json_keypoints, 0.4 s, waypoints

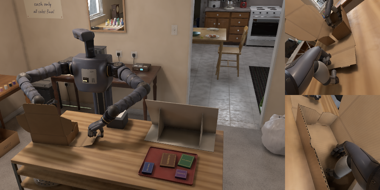R 612 -93 17, 1 0 -100, 75 66 1, 47, tips 14 15 124, 20 77 125, 4 76 125, -13 77 121, -28 80 110. L 617 218 22, 13 -12 -98, -35 92 -16, 7, tips 16 -21 106, 21 -42 64, 7 -44 74, -10 -40 66, -21 -39 60. Base. Camera 1843 810 945, -88 -20 -43, -21 98 -3
{"right": {"points": [611.0, -93.1, 136.8, 586.6, -115.1, 16.6, 636.7, -70.5, 17.0], "thumb": [13.8, 14.5, 123.6], "index": [20.3, 76.8, 124.8], "middle": [3.7, 76.4, 124.6], "ring": [-12.9, 77.3, 121.3], "little": [-27.8, 79.8, 109.6]}, "left": {"points": [601.4, 233.0, 139.7, 612.0, 230.5, 19.5, 621.4, 205.9, 23.8], "thumb": [16.2, -20.9, 106.2], "index": [21.0, -41.5, 63.7], "middle": [6.5, -43.7, 74.4], "ring": [-10.0, -40.5, 66.4], "little": [-21.4, -38.9, 59.7]}, "base": [0.0, 0.0, 0.000]}

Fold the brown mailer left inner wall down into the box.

{"right": {"points": [611.4, -95.3, 113.7, 592.0, -112.8, -6.3, 630.8, -78.1, -6.4], "thumb": [15.4, 23.3, 123.3], "index": [20.6, 73.6, 124.9], "middle": [3.7, 76.5, 124.5], "little": [-27.9, 80.0, 109.6]}, "left": {"points": [605.1, 231.8, 132.5, 614.9, 229.5, 12.2, 624.2, 205.3, 16.2], "thumb": [16.6, -20.9, 106.0], "index": [21.0, -41.5, 63.6], "middle": [6.6, -43.7, 73.7], "ring": [-10.1, -40.6, 66.5], "little": [-20.7, -39.4, 59.9]}}
